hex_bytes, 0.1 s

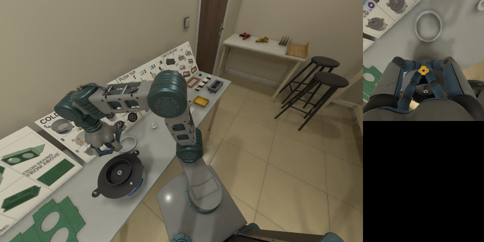R -318 511 267, 0 100 0, 92 0 -40, 21, tips 0 -20 156, 21 0 157, 0 20 157, -19 0 157. Base. Camera 679, 0 77 64, 100 0 0

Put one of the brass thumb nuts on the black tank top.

6E58247BD80F7E76EDF58800800800800800800800800800800800800800800800
